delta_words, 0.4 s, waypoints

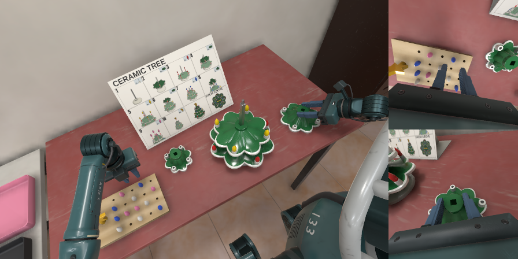R 318 664 500, -70 54 47, 56 0 83, 42. L -301 613 251, 0 100 0, 90 0 43, 28. Base. Camera 1518, -12 82 56, 99 15 0

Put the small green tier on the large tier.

R left 1 up 10 away 3 close 10 L right 0
